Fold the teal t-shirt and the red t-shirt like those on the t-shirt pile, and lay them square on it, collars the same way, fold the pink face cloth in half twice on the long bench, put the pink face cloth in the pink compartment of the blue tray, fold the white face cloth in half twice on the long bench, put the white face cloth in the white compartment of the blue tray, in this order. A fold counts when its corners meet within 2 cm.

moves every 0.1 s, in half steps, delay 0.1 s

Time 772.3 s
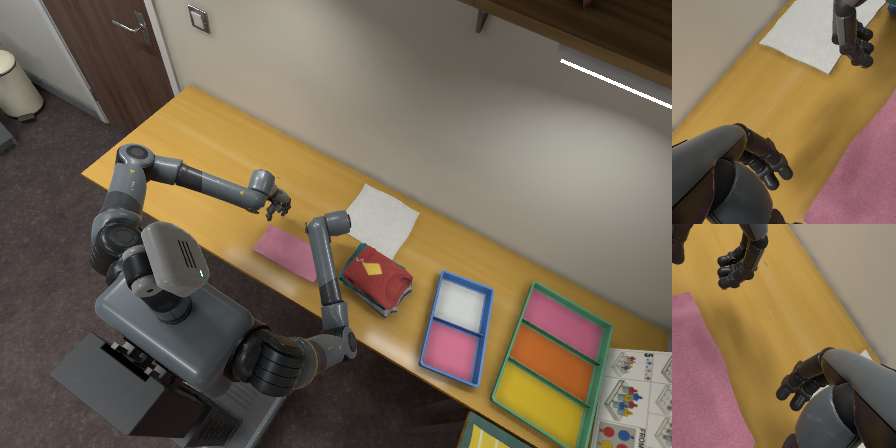C559 R526802405503597474495526596052t517513624i527581625m506582624r484582621e531766307 L478802428478595478435469430043t517483623i526423624m506423624r485423621e386720413

R485508476497464499500t500501500i500499500m500498500r500499500 L491510469501490502500e496500499
R484508478497464499500t500504500i500498500m500499500 L490510467498490501500
R481510477497464499500t500499500i500499500m500498500r500498500 L491510469498490501500
R480510475497464499500m500499500 L491510469499490503500
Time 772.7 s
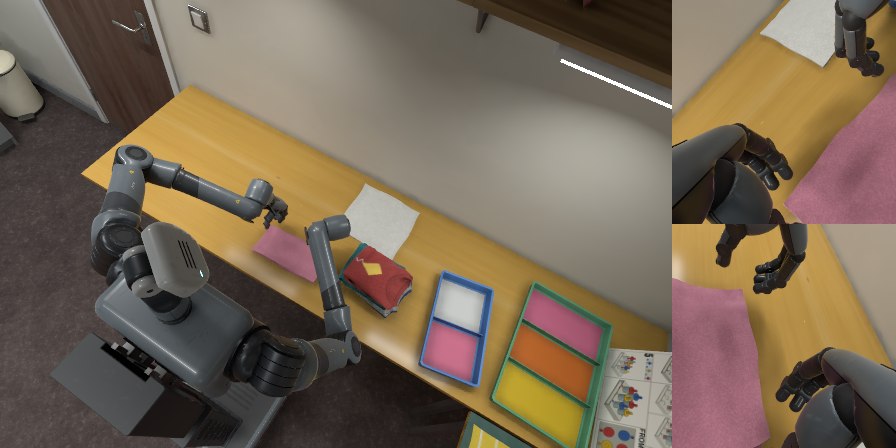C559 R523804400511596475470528591047t517516624i526579625m506580624r484581621e533766304 L476804421479595476441468426043t517483623i526423624m506423624r485423621e385720413

R482510475497464499500t500499500m500498500r500498500 L490512467501490502500
R483510476497464499500m500499500 L491512469501490502500
R482510479497464499500m500501500 L491512469499490503500
R484512478499464498500t500504500i500497500m500499500r500499500 L491514469499490503500
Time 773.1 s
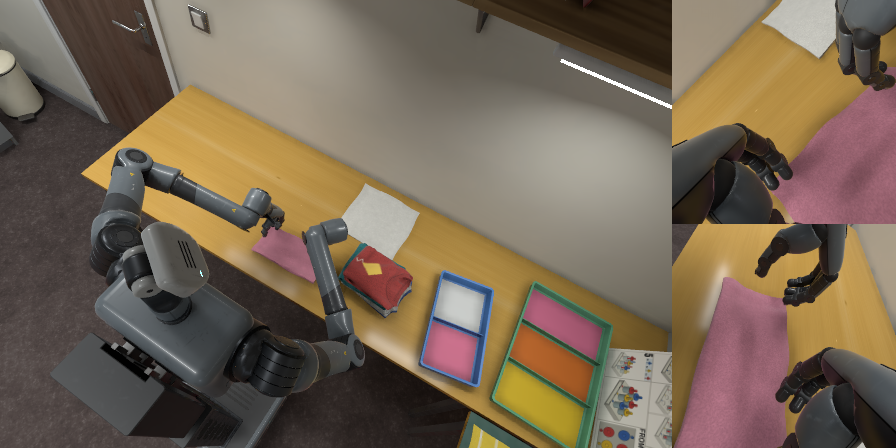C559 R519806395519596478446529579047t517515624i526579625m506578624r485579621e535765301 L475807415479595475447468421043t517483623i526423624m506423624r485423621e384723412

R485514478499466498500t500501500i500498500 L492514471498492501500
R486516480499472498500t500505500i500497500m500498500 L493512475500492500500
R488516485497476499500t500499500i500500499 L494512477501494502500
R492516490498484501500t500499500i500501500 L496512484501496502500
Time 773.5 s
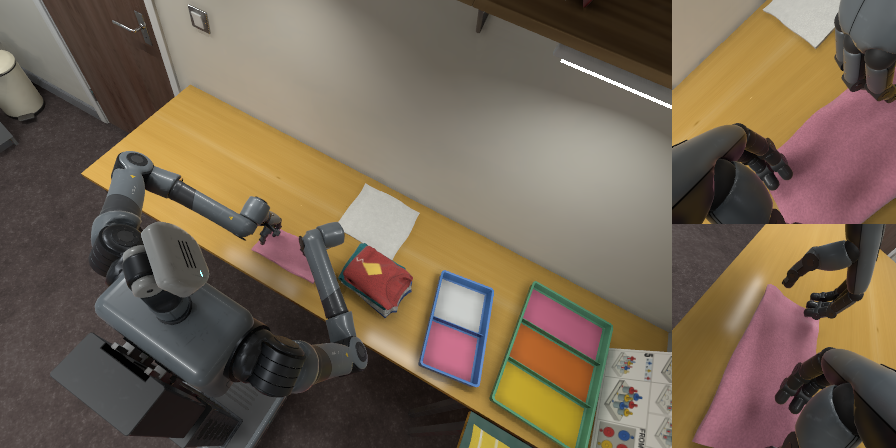C559 R516809391526595482430531564042t517518624i526576625m506577624r485578621e537764299 L473810409480594473453467418043t517483623i526423624m506423624r485423621e384725411

R497516492500490500500i500501500 L499514492
R500518494 L501516496
R501516497 L501516497
R500516500 L500516500
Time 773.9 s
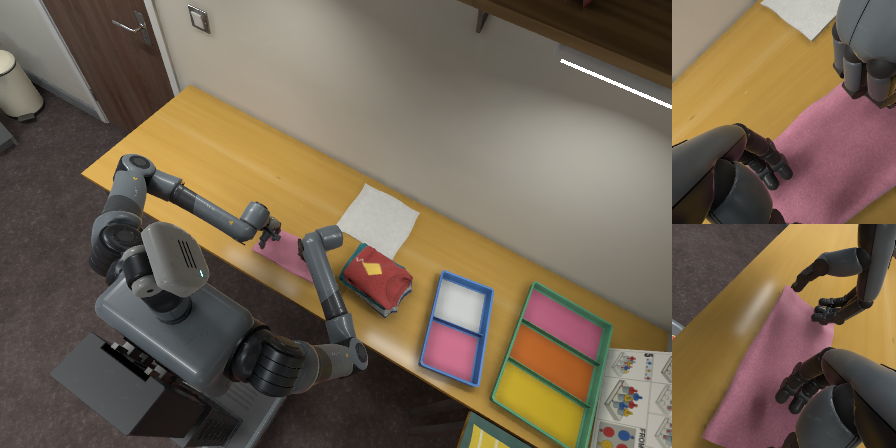C559 R515813390527595484426531559044t517516624i526577625m506577624r485578621e537765298 L473813407480594473454467418043t517483623i526423624m506423624r485423621e384728411

R498516501 L500516500
R497514499 L500516500
R497512499 L498512501
R499508498 L498508501
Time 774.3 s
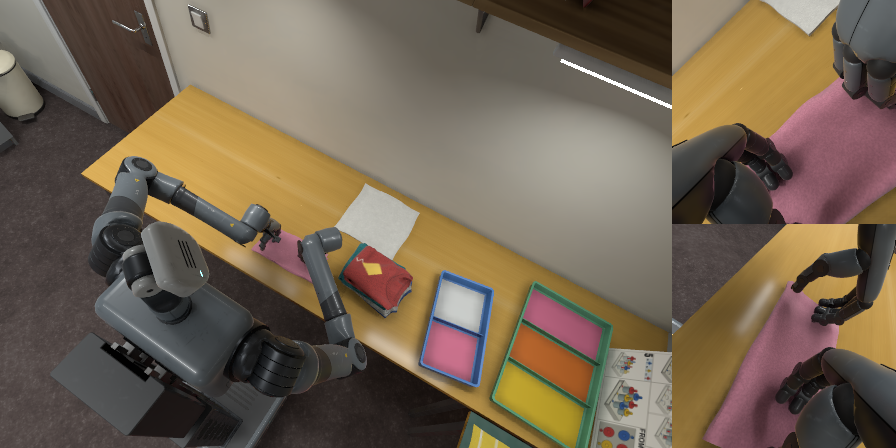C559 R515816389527595484426531559044t517516624i526577625m506577624r485578621e537765298 L473816407480594473454466418043t517483623i526423624m506423624r485423621e385730410

R500504500 L500504500
R499502498500502500500 L500502500
R497502497500504500500 L501502502500504500500
R495502493500508500500 L502502506500508500500
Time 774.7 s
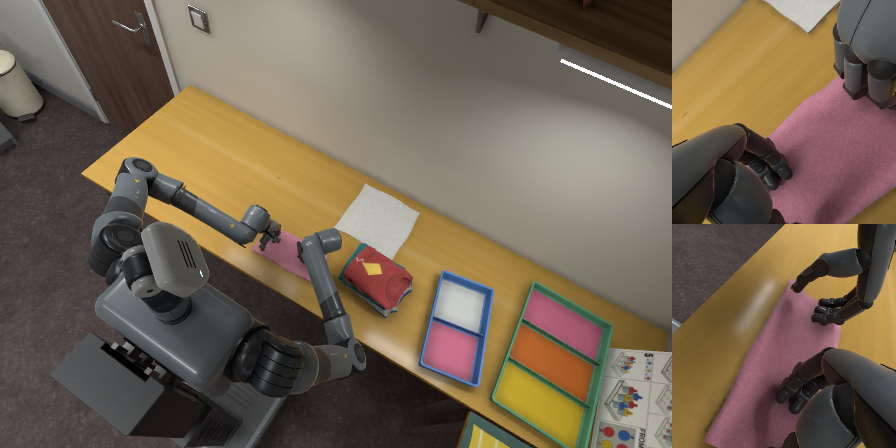C559 R515817389527595483426531560044t517516624i526577625m506577624r485578621e536765298 L473817407480594473454467418043t517483623i526423624m506423624r485423621e385730410

R492500490500512500500 L501500508500512500500e503490503
R490500489500516500500 L502498510500514500500e501486504
R488500490500518500500 L502498510500516500500e501488504
R485500488500518500500 L502500510500518500500
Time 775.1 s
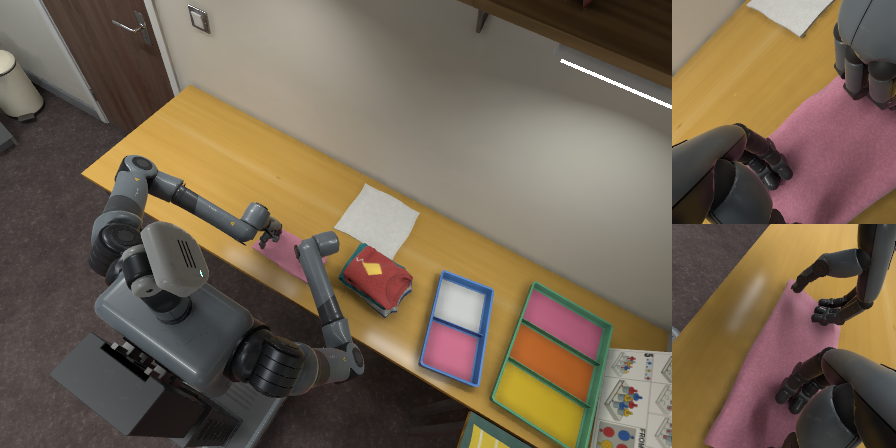C559 R513817387525595481433531567044t517516624i526577625m506577624r485578621e535767295 L473817409477594475446467423043t517483623i526424624m506423624r485423621e385728411

R484500487500518500500i500501500 L502502510500520500500
R481500483500520500500 L502500510500522500500
R481500483500522500500 L500498513500522500500
R479500482500524500500 L502498512500522500500
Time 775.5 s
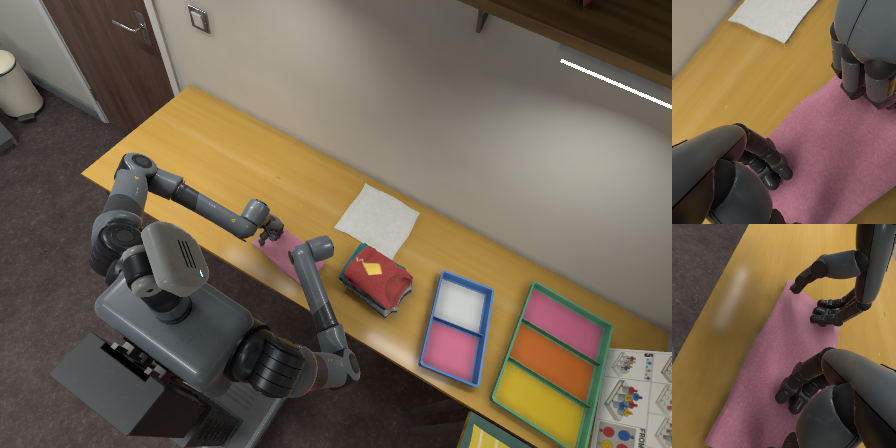C559 R509817384522595478443531576044t517516624i526577625m506577624r485578621e533769292 L473817411473594479435466432043t517483623i526424624m506423624r485423621e385727411

R479500482500524500500 L504500511500524500500
R477500485500524500500 L505502513500526500500
R476500486500526500500 L505500513499526498500
R472500487500526500500 L507500512500526500500
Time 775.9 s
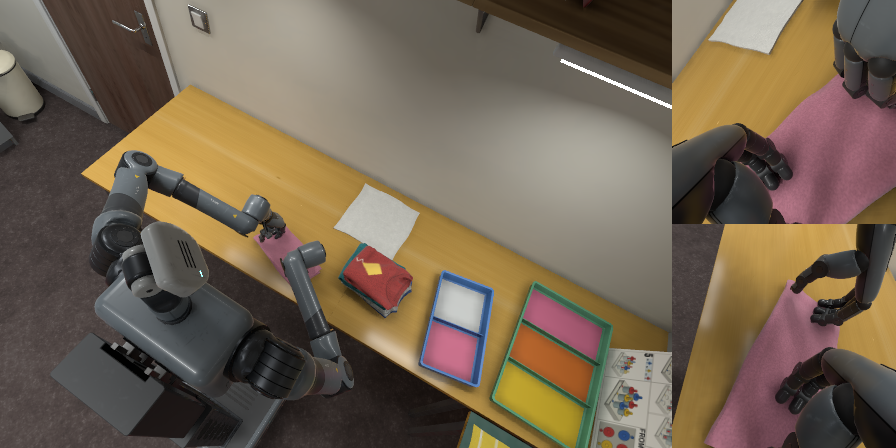C559 R505817380517595474458530586044t517516624i526577625m506577624r485578621e529772287 L474817414470594484424466445043t517483623i526424624m506423624r485423621e386725412

R472502487499526498500 L507500512500526500500
R472502487497528499500 L508500510500528500500
R470500488498528501500 L510500509500530500500
R469500490500528500500 L512500509500530500500i500499501e515486505
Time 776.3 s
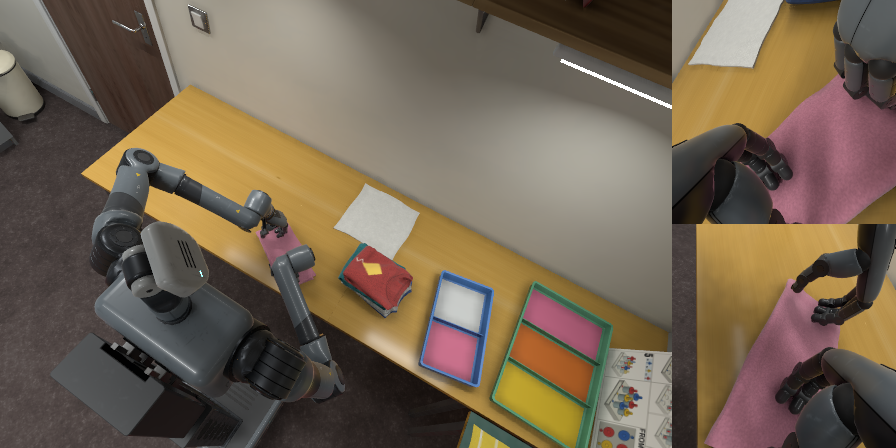C559 R498817377512595471477531592044t517516624i526577625m506577624r485578621e523775285 L475817417467594491414466462043t517483623i526424624m506423624r485423621e388723413

R469500490500530500500 L512498509500528500500e519484506
R469502490500530500500 L512498509500528500500
R468502495500528500500 L514500508500528500500i500499500
R467502497500528500500 L514500503500528500500
